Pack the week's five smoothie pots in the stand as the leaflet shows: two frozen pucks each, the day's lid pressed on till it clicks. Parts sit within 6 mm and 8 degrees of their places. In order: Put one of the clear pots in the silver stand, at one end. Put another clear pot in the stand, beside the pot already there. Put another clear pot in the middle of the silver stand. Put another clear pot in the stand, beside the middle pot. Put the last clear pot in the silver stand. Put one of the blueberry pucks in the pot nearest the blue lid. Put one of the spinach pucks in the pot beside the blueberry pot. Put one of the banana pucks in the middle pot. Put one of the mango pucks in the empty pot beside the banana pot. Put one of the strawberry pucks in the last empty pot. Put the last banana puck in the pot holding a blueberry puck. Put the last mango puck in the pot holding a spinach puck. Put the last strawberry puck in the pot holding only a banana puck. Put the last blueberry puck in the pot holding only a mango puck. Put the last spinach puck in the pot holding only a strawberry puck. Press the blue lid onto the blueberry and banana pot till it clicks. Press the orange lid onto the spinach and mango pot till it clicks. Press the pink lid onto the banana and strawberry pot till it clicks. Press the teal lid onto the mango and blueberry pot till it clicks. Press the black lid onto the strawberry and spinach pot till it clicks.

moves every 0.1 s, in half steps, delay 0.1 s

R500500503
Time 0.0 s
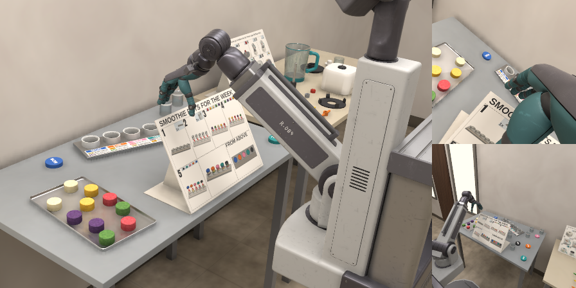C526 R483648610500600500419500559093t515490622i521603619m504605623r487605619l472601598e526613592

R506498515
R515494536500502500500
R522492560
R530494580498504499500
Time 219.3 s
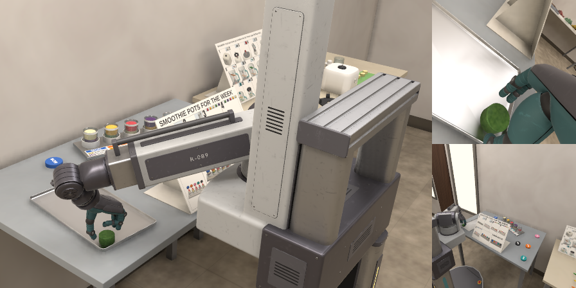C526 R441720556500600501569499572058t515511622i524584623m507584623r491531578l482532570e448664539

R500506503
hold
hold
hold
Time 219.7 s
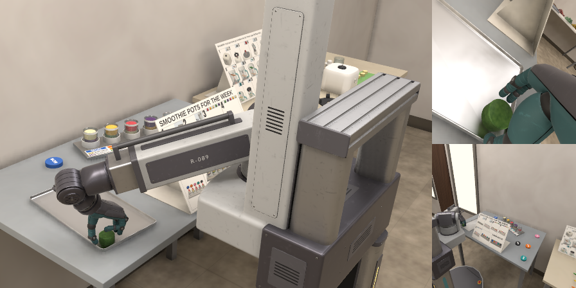C526 R442722556500600500569500572058t515511622i524584623m507584623r491531578l482532570e449666539

hold
hold
R499500504
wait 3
Rt500504500i500497500m500497500
Rt500505500i500495500m500495500
hold
Ri500495500m500495500
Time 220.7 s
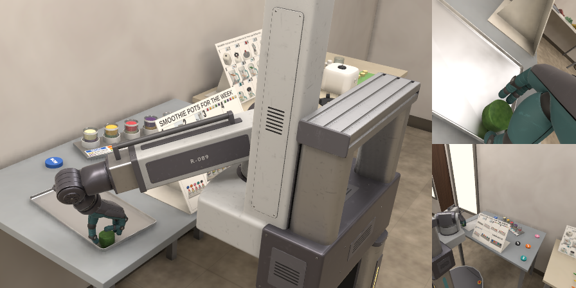C526 R442722556500600500570500572051t515514622i524581623m507581623r491531578l482532570e449666539

Ri500495500m500495500
Rt499501500i500495500m500495500
Rt499502500i500495500m500495500
Rt500503500i500495500m500495500
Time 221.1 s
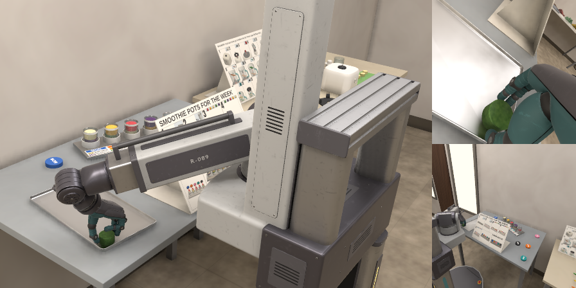C526 R442722556500600500570500572044t515516622i524575623m507575623r491531578l482532570e449666539

Rt500503500i500495500m500495500
Rt500504500i500495500m500495500
Rt500502500i500499500m500499500
Rt501507498i500498499m500498499r500500498l500500499
Rt501512497i499496499m499496498r500499496l501499496
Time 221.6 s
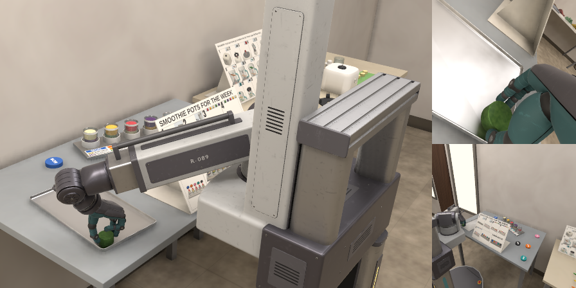C526 R442722556500600500570500572038t515517623i524570623m507571623r491531578l482532570e449666539

Rt501514497i499494499m499494498
Rt501512498r500499496l502499496
Ri499492499m500493498r500499496l502500496
Rr500499496l501500496
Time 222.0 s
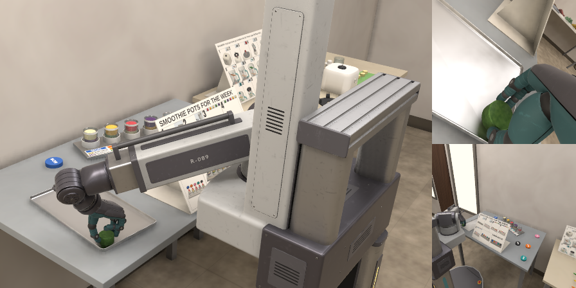C526 R442722556500600500570500572036t515520622i524571623m506571623r492530575l483531566e449666539

Rr500499496l501499496
Rt501512498m500495499r500499496l500499496
R496486505r500499496l500500496
R492464509
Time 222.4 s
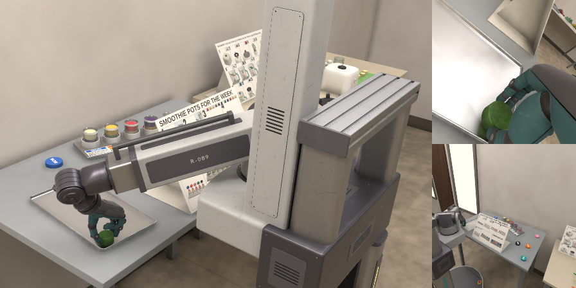C526 R442722556500600500570500572035t515520622i523570623m506570622r492529571l484530561e449666539

R479448525r500499496l500500498
R458444543
R446448564t500512497r500500496
R448458581500504500500
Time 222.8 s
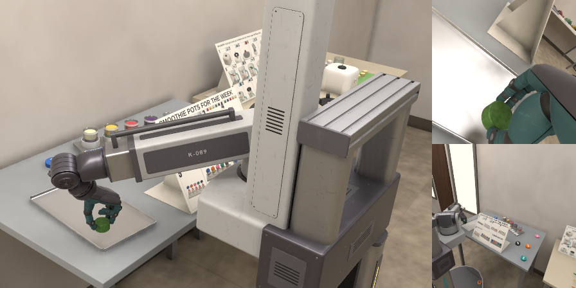C526 R437713561500600500570500572035t515520622i523570623m506570623r492528567l483531558e444658543

R454468589500506500500
R458474590502506501500
R460474592502506501500
R461474590502506501500
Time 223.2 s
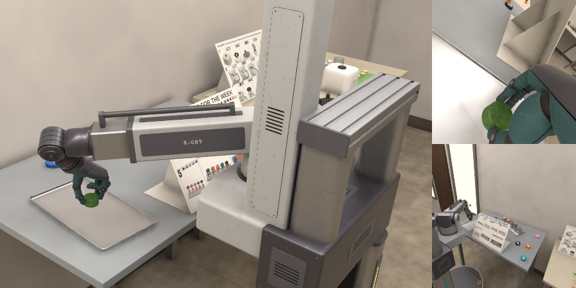C526 R427705578500600499572500569035t514520622i523570623m506570623r492528565l483530557e434652558

R463474591502506501500
R466478594502508501500
R470480598500508500500
R476482600500506500500
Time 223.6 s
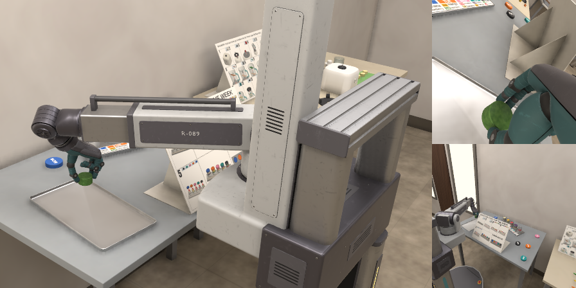C526 R419699598500600499576501565035t514520622i523570623m506570623r492528565l483530557e425647575

R485484602503506500500
R495484605503506500500
R509488604502506501500
R525492601502504501500t502511498m500494498r500501498l501501500
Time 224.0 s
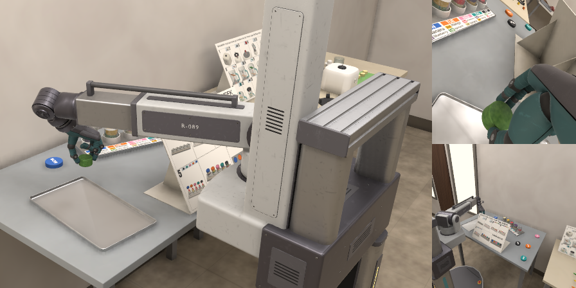C526 R416696619501600499579500561035t514520622i523570623m506570623r492528565l483530557e420644594

R534498596502504501500
R540500593503504500500
R541502591501504498500
R544500591501504498500
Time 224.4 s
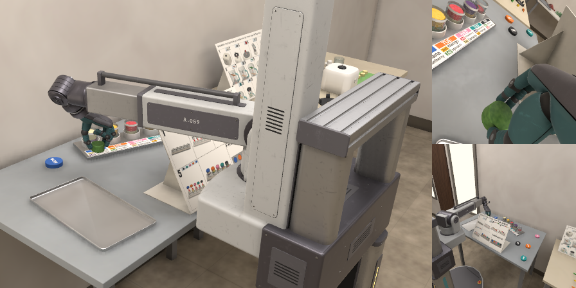C526 R422695640500600499581501559035t515520622i523570623m506570623r492529564l484531556e425644612

R544500594502504501500
R545502595502504501500
R545502595501504498500
R546500598501506498500
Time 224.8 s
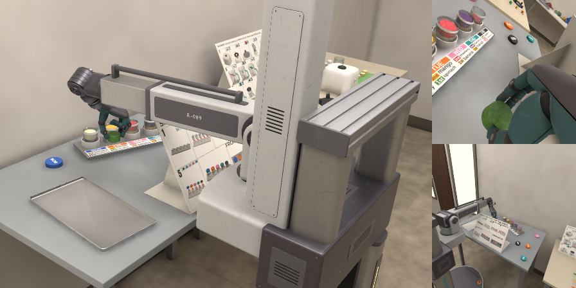C526 R432695660499600499583501556035t515520622i523570623m506570623r492529564l484531556e432644629

R543500598
R540498593502504501500
R540498593503504500500
R542500590501504498500
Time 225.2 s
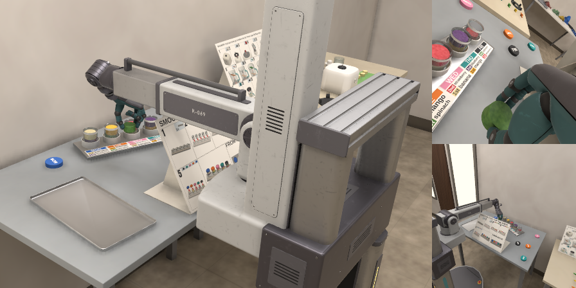C526 R441695681500600499585501553035t515520622i523570623m506570623r492529564l484531556e439643648

R542502593501504498500
R540502593502504501500
R540502593502504501500
R538502595501504498500
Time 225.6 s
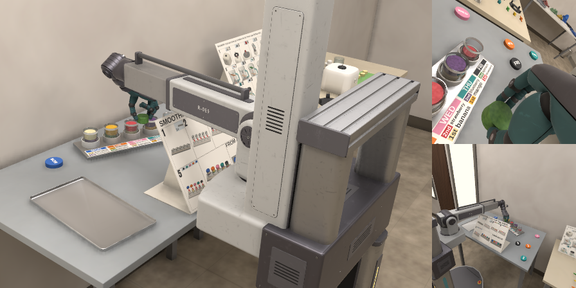C526 R450695701500600499586501550035t515520622i523570623m506570622r492529564l484531556e446644666

R540504596501506498500
R541506594
R542504593502504501500
R541502591
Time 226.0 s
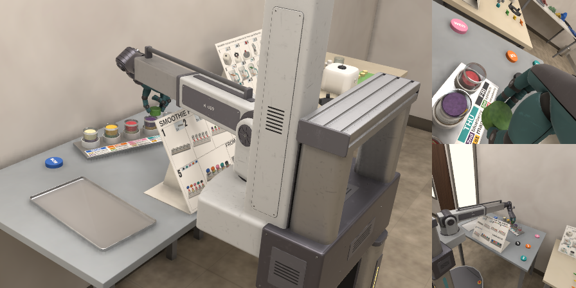C526 R459695721500600499588500547035t515520622i523570623m506570622r492529564l484531556e452644686

R537508590501504498500
R531522581501504498500
R520532561
R509534533
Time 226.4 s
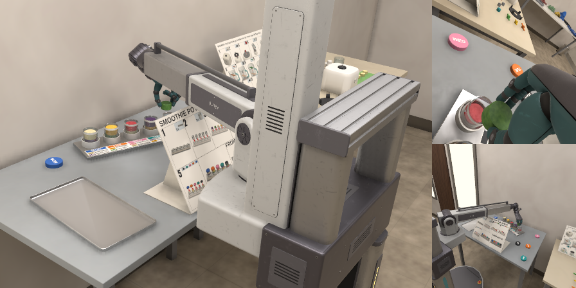C526 R467698740500600499590500545035t515520622i523570623m506570622r492529564l484531556e457647704

R501526511
hold
R500502500
hold
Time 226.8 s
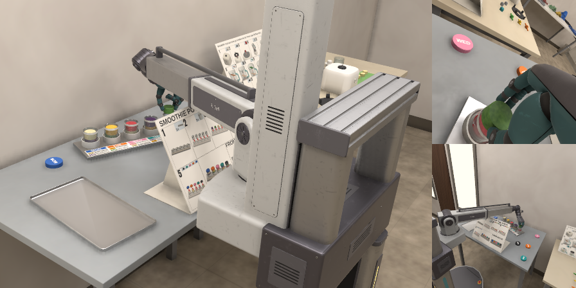C526 R468703745500600499590500545035t515520622i523570623m506570622r492529564l484531556e458651708

R500500500500502500500
hold
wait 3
R498498499
hold
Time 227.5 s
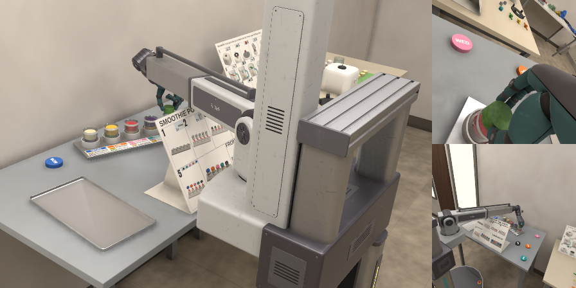C526 R469703745500600499590500544035t515520622i523570623m506570622r492529564l484531556e458651708

hold
hold
R501502498
R503504497
R503508497
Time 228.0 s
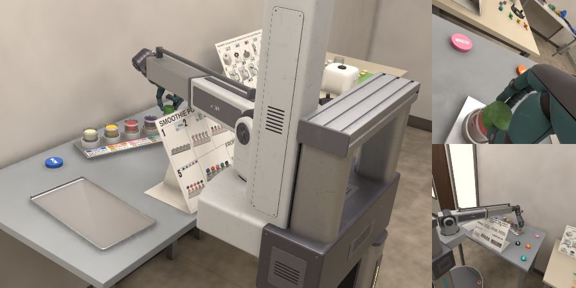C526 R469703744500600499590500544035t515520622i523570623m506570622r492529564l484531556e458651708

R500508497
R498508499
R497508500
R497508500
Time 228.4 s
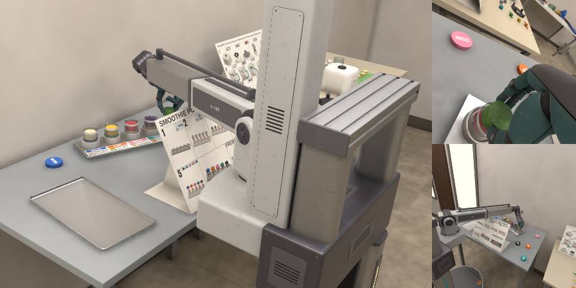C526 R469705744500600500590500544035t515520622i523570623m506570622r492529564l484531556e458653707

R498508499
R498506499
R500504500
hold
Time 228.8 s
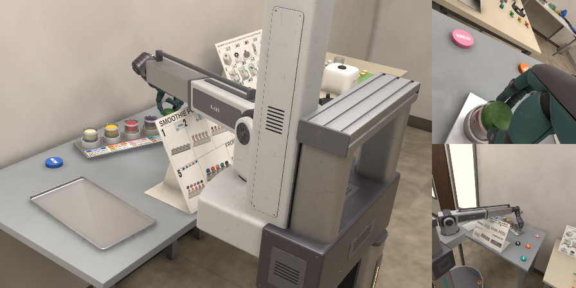C526 R469707744500600500590500544035t515520622i523570623m506570622r492529564l484531556e458654707

R500500500
Rt500512498
Rt500506499i500497499m500497499r500500499
Rt501500500i500501500m500499500r500500501l500500501
Rt501500500m500501500r499500500l499500500
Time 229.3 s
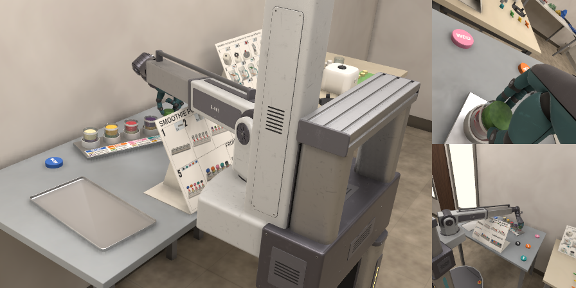C526 R469707744500600500590500544035t514520622i524570623m506570622r492529564l484531556e458654707

Rt500499500m500501500r500500499l500500499
Ri500501500m500501500r500500499l501500500
Rt500499500i500501500m500501500l501500500
Rt500495500i500505500m500505500r500500501l500500501
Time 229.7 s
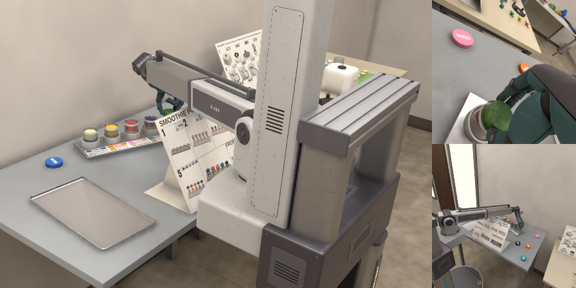C526 R469707744500600500590500544038t515518622i524571623m506571623r492529564l483531556e458654707

Rt500491499i500510500m500510500r500500505l499501505
Rt500491500i500511500m500511500r499501509l499500506
Rt500496500r499501508l500500508
Rt500501500r499502508l500500510
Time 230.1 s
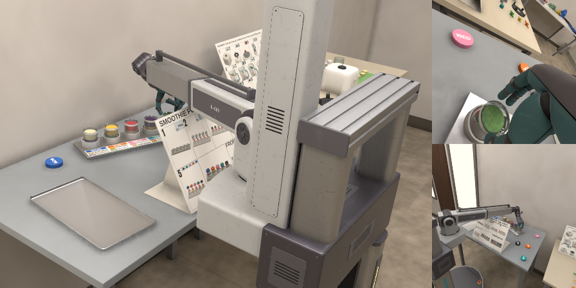C526 R469707744500600500590500544055t515511622i524580623m506580623r492529569l482532560e458654707

Rt500502500
hold
Rr500501501
Rl500501502
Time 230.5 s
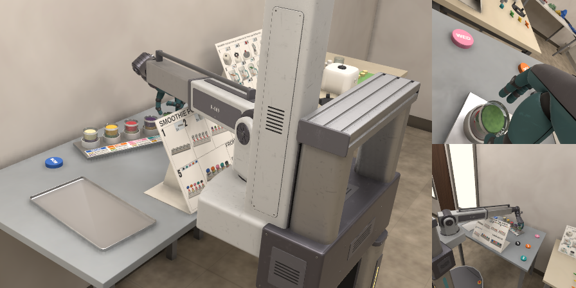C526 R469707744500600500590500544057t515511622i524584623m506584623r491532578l482532569e458654707

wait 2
R500476500t500496500i500504500m500504500
R497456495502498501500t500493500i500507500m500507500
R475454477502494501500t500490500i500510499m500510500
R449464458500488500500t500492500m500508500
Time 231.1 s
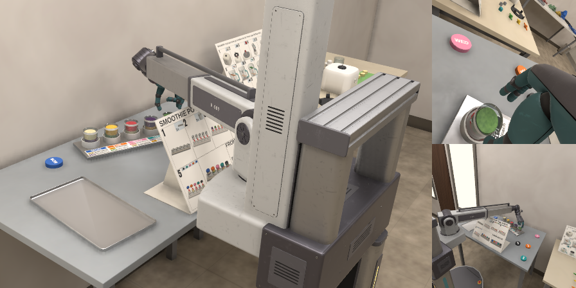C526 R468701742499600500589500545067t515507622i524589623m506588623r491532578l482532570e458650706

R435482443501484498500
R430498437500484500500
R426502433500484500500
R423500436500482500500
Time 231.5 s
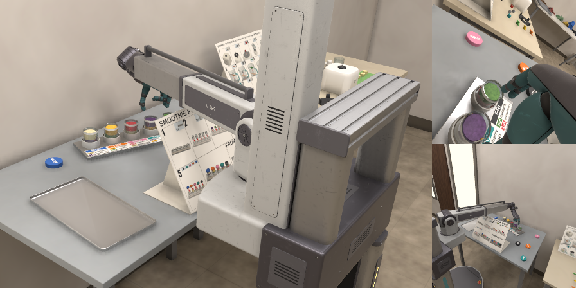C526 R454698730500600500584500555079t515501622i524594622m506595623r491532578l482532570e449647693

R423498436500482500500
R423498433497482500500
R426498433497482500500
R427498434499482502500
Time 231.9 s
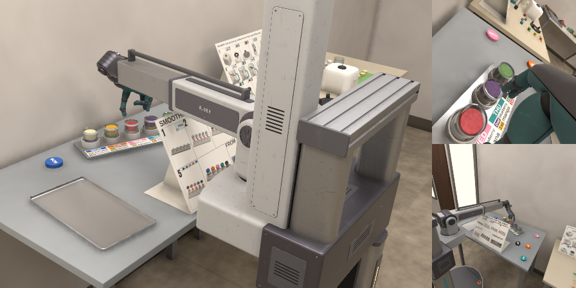C526 R437697715500600500576500565079t515500622i524594622m506595623r491532578l482532570e437646678

R426500433500482500500
R426502433500484500500
R426500433499484502500
R432498435499482502500
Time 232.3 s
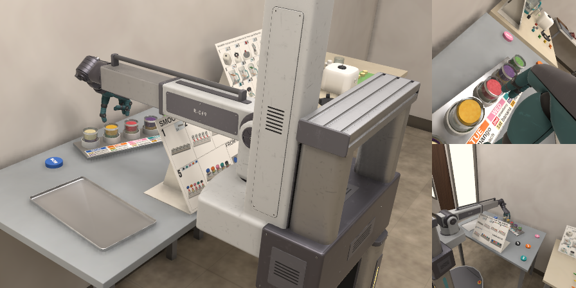C526 R421697700500600501567499575079t515500622i524594622m506595623r491532578l482532570e426646663

R433498436499482502500
R430500437500482500500
R428504437500482500500
R423506433499482502500
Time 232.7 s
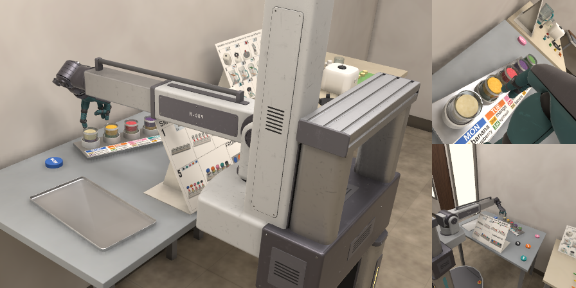C526 R406697686501600501556499583079t515500622i524594622m506595623r491532578l482532570e416646649

R421502432499482502500
R425500434499484502500
R429510435499484502500
R435524441500486500500
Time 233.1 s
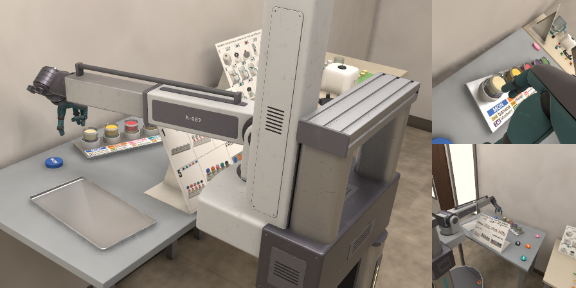C526 R389698671500600501545499589079t515500622i524594622m506595623r491532578l482532570e404647635

R443548453
R456570468
R474586484
R490590494
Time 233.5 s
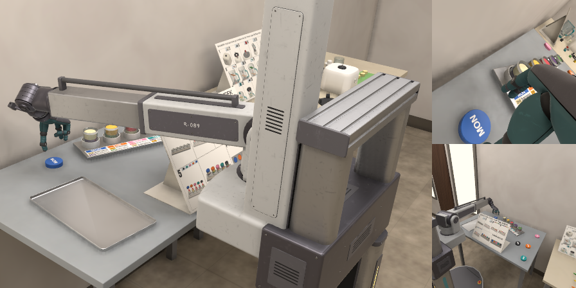C526 R378710662501600501541499591079t515500622i524594622m506595623r491532578l482532570e394655626

R496570499
R499544502
R502520501
R502506501
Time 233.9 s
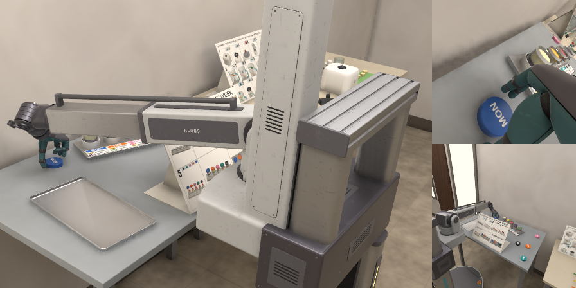C526 R377724661500600501541499591079t515500622i524594622m506595623r491532578l482532570e392669625

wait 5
R500500503
hold
hold
hold
R502500501
R502504501
R503508503
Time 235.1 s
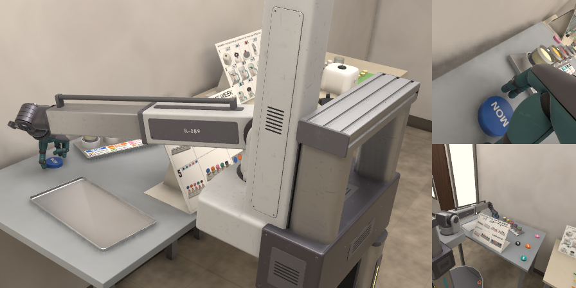C526 R377724661500600501541499591079t515500622i524594622m506595623r491532578l482532570e392669625

R503510503
R503508503
R502506501
R502500501
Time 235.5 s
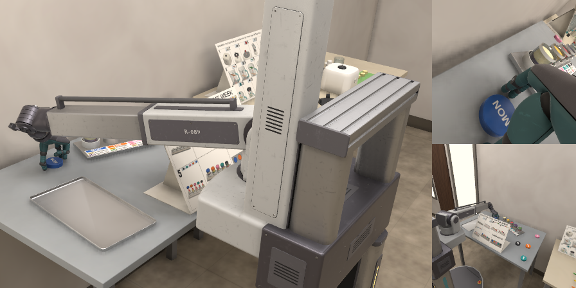C526 R377726662500600501541499591079t515500622i524594622m506595623r491532578l482532570e392671625

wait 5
Rt500502500i500498500m500498500
Rt500505500i500495501m500495500
Ri500496501m500495500
Rt500505500i500496501m500495500
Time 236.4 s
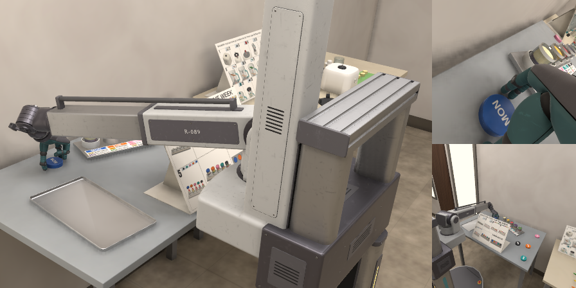C526 R378725661500600501541499591074t515502622i524591622m506592623r491532578l482532570e393671625

Rt500504500i500494500m500495500
Ri500496500m500495500
Rt500503500i500496500m500495500
Rt500503500i500495500m500495500
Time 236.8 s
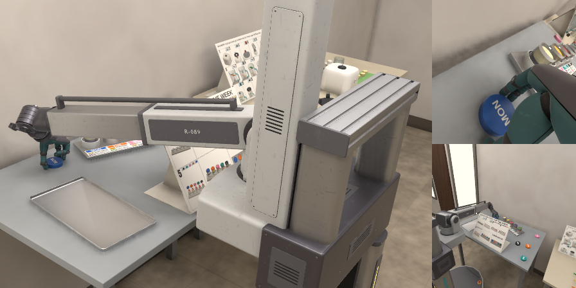C526 R378725661500600501541499591065t515506622i524586623m506586623r491532578l482532570e393671625

Rt500504500i500494500m500495500
Rt500504500i500495500m500495500
Rt500505500i500495500m500495500
Rt500505500i500495500m500495500
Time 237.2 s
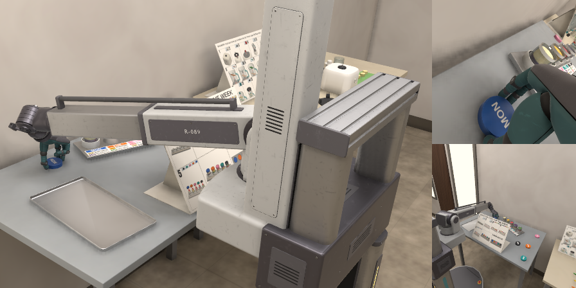C526 R378725661500600501541499591056t515509622i524580623m506580623r491532578l482532570e393671625

Rt500501500i500499500m500499500
Rt501509499i500496500m500496499r500499498l500500499
Rt501517497i499492499m500492498r500499496l501499497
Rt501523496i499488499m500489497l501499496
Rt501521496r500499496l502499496
Rt501522496i499486499m500487497r500499496l501499496
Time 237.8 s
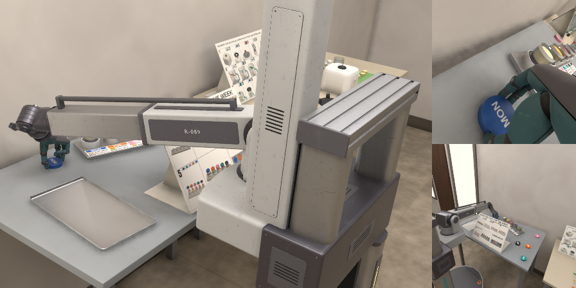C526 R378725661500600501541499591052t515512622i524579623m506579623r491531576l483531567e393671625

Rr500499496l501500496
Rr500499496l501499496
Rr500499496l501500496
R499498502t501523495r500499496l501500497
